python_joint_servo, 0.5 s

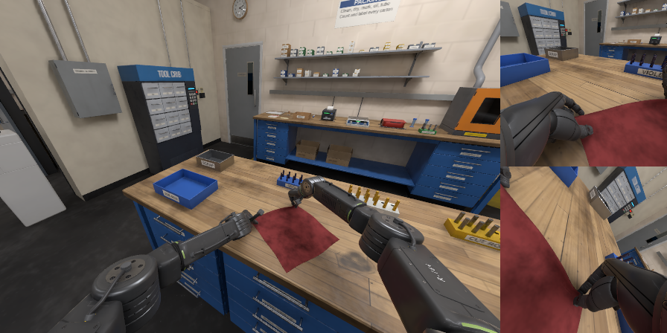R joints 69 41 -70 46 74 -45 -15, 695 -399 894, 4 -17 -99, 97 26 0, 0, tips 12 31 106, 14 43 105, 5 37 55, -8 34 50, -18 34 45. L joints 71 -7 -94 51 33 -39 111, 642 -186 891, 14 -62 -77, -97 -22 1, 7, tips 14 -37 105, 13 -76 105, 5 -37 63, -8 -34 56, -18 -33 50. Torso joints 732. Camera 142 -26 1432, 86 -23 -46, -26 -97 0
right.servo_j([1.209, 0.721, -1.229, 0.807, 1.291, -0.790, -0.256])
right.gripper.move(0.000)
right.move_thumb(0.012, 0.031, 0.106)
right.move_index(0.014, 0.043, 0.105)
right.move_middle(0.005, 0.037, 0.055)
right.move_ring(-0.008, 0.034, 0.050)
right.move_little(-0.018, 0.034, 0.045)
left.servo_j([1.241, -0.126, -1.636, 0.886, 0.582, -0.678, 1.946])
left.gripper.move(0.007)
left.move_thumb(0.014, -0.037, 0.105)
left.move_index(0.013, -0.076, 0.105)
left.move_middle(0.005, -0.037, 0.063)
left.move_ring(-0.008, -0.034, 0.056)
left.move_little(-0.018, -0.033, 0.050)
torso.move(0.732)

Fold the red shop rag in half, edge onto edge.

right.servo_j([1.206, 0.719, -1.228, 0.801, 1.293, -0.787, -0.261])
right.move_thumb(0.014, 0.052, 0.097)
right.move_index(0.018, 0.024, 0.097)
right.move_middle(0.005, 0.038, 0.053)
right.move_ring(-0.008, 0.035, 0.048)
right.move_little(-0.018, 0.035, 0.043)
left.servo_j([1.241, -0.129, -1.636, 0.880, 0.587, -0.678, 1.941])
left.gripper.move(0.000)
left.move_thumb(0.015, -0.059, 0.096)
left.move_index(0.014, -0.050, 0.103)
left.move_middle(0.005, -0.037, 0.058)
left.move_ring(-0.008, -0.034, 0.053)
left.move_little(-0.017, -0.033, 0.048)
